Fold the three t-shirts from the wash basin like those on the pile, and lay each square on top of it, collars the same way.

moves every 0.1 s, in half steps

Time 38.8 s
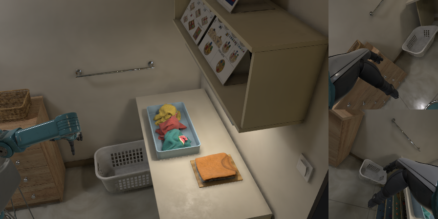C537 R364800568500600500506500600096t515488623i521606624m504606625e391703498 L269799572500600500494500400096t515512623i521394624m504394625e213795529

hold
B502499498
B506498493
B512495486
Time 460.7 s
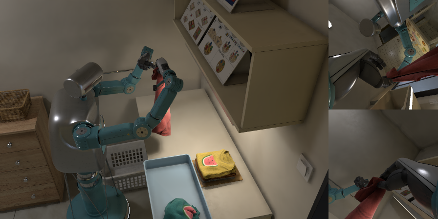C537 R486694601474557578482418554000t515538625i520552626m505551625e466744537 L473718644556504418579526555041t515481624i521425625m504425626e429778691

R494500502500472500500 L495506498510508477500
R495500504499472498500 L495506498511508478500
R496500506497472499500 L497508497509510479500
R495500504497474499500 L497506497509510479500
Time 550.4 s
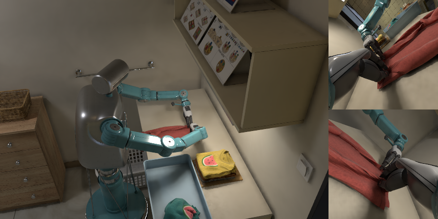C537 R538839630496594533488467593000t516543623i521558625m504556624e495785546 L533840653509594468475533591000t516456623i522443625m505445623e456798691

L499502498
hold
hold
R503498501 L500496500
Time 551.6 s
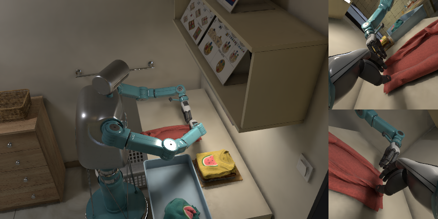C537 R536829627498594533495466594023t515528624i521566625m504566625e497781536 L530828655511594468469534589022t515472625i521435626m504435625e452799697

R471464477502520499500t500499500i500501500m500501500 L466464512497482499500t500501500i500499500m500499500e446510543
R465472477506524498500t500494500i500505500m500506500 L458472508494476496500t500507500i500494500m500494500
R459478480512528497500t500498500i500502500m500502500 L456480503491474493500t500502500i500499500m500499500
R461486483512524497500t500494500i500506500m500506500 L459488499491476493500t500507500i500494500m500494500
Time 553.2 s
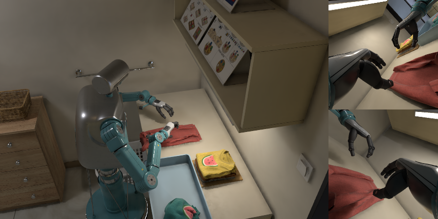C537 R504817614537578550547438563052t515514624i521580625m504580626e468807503 L496817654554578468433562540051t515486625i521420626m504420626e393811708

R444510488516518487500 L445510486491480482500
R442512489516518487500t500498500i500502500m500502500 L445510486491480482500t501502500i500498500m500498500
R442510491516518485500 L444512484491480482500
R455508495513514488500e412534505 L456510487492484486500
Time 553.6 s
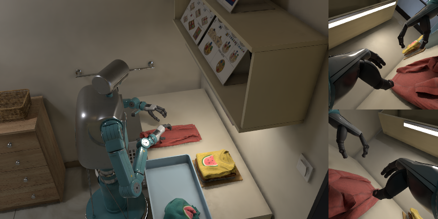C537 R493819612550568553548427549055t515512624i521582625m504582626e446819504 L485819651568568472437573526055t515488625i521418626m504418625e372814694

R477504496506506493500 L478506494497490493500t500501500
hold
hold
hold
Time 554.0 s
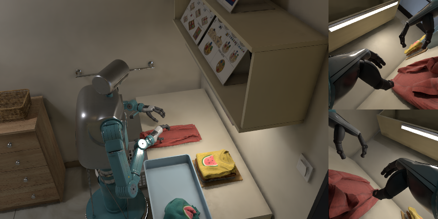C537 R492819611552567553547426548055t515512624i521582625m504582626e441821504 L483819651570567474438575524055t515489625i521418626m504418625e367814690

hold
hold
B496500500
B484500500
B469499501
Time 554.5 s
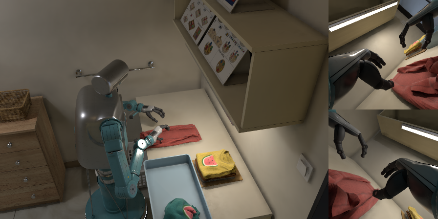C537 R490820611552567553547426548055t515512624i521582625m504582626e438820503 L481820651569567474437574524056t515489625i521418626m504418625e364814689

B456499502
B448499502
B445499502
B447499501
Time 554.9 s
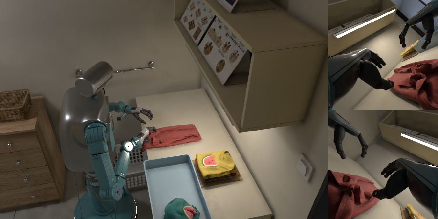C537 R471819608552567553547426548055t515512624i521582625m504582626e418820499 L462819647570567474437574524056t515489625i521418626m504418625e343814685

B455499501
B467500501
B482500501
hold
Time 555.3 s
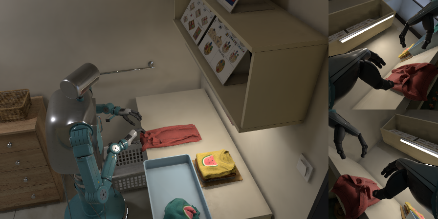C537 R453819604552567554546425548055t515512624i521582625m504582626e403820496 L444819644570567474438575523056t515489625i521418626m504418625e327814681

hold
hold
hold
hold
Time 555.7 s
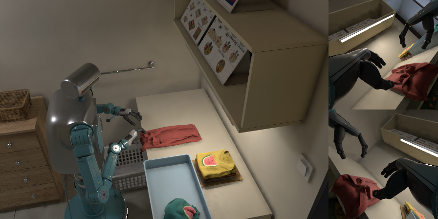C537 R453819604552567554546426548055t515512624i521582625m504582626e403820496 L444819644570567474437574523056t515489625i521418626m504418625e328814681

hold
hold
R490514496508506493500 L490516497496498489500
R480528489515510483500 L483532496494494479500
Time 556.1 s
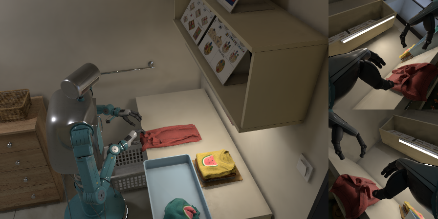C537 R453820604554565554546424546056t515512624i521582625m504582626e400821496 L444820643572565474439576522056t515489625i521418626m504418625e327813682

R473534487517510482500 L477536496494494479500
R478530489515508483500e385508525 L480530497494494481500
R481532490512508487500 L484530498493494481500
R481538490512510487500 L483532496494494479500
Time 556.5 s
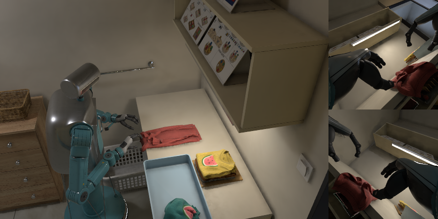C537 R448827601565551556538414533056t515512624i521582625m504582626e376823500 L440827643583550475452587515056t515489625i521418626m504418625e324809686

R479538491515510483500t500499500 L483534494493494477500i500499500
R482538492517508478500 L485540495493494477500
R484540492518508475500i500501500 L488546496494492474500t500501500m500499500
R484544493518510475500 L488548498493492473500
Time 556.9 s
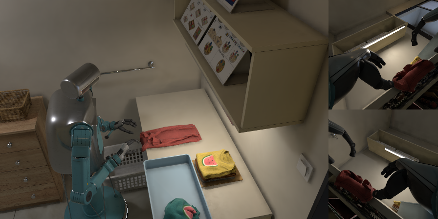C537 R444835599576533557526406520057t515511624i521583625m504582626e382823499 L437835642592533477468594508057t515489625i521417626m504417625e327811685

R485546495516510476500m500501500 L488548498493492473500
R488546498517510478500 L492546497493492473500
R493544499517508478500 L496544495493492473500
R498538501511506485500 L503536497496496480500
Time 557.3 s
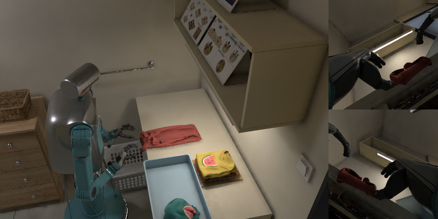C537 R442844598583513555511401507057t515511624i521583625m504583626e386827507 L435844641597513481487599502057t515489625i521417626m504417625e334819677

R505530502505502491500 L510530498498498490500
R513524506502500495500 L514524498500500496500
R519520510 L519520499499500496500
R523514514 L523512499
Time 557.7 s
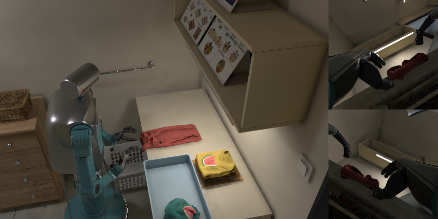C537 R445848600583509555507400505057t515511624i521583625m504583626e389829514 L439849641598508481492600501057t515489625i521417626m504417625e341823674

R526508516500502500500 L525506497500500500500
R528504517 L526504496
R531502518500500500500 L526504496
R520500511 L518502497
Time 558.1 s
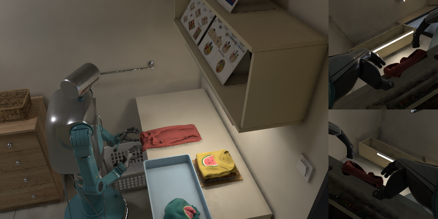C537 R450849603584509554507400505057t515511624i521583625m504583626e393830518 L444849640598508481492600502057t515489625i521417626m504417625e345825672

R509500505
R500500500
hold
L500500500
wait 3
R502500499
hold
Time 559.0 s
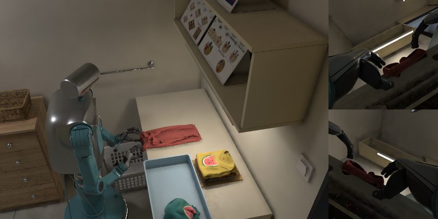C537 R451849604583509554507400505057t515511624i521583625m504583626e393830519 L444850640598509481491600502057t515489625i521417626m504417625e346826672

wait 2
R501500502 L502500499
R504500505 L506498498
R509500507 L509498496
R509500507 L511496496
